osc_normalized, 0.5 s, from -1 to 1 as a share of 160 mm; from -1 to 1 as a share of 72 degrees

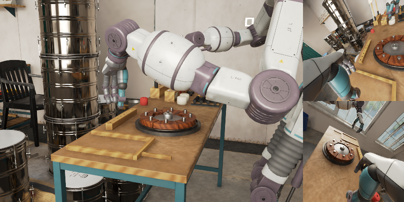R 489 -180 142, 3 -1 -100, 42 91 1, 44, tips 22 14 150, 21 103 152, 9 54 93. L 571 386 165, 0 0 -100, -76 64 0, 57, tips 21 -19 153, 34 -96 155, 9 -97 155. Camera 103 1283 390, 34 -91 -22, -94 -35 1

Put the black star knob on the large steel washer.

[0.061, -0.683, 0.014, 0.004, 0.010, 0.031, 0.16, 0.009, -0.040, 0.023, -0.002, 0.035, 0.029, 0.000, 0.000, 0.000, 0.000, 0.000, 0.000, 0.000, 0.000, 0.000, 0.05, 0.000, 0.000, 0.000, 0.000, 0.000, 0.000, 0.000, 0.000, 0.000]
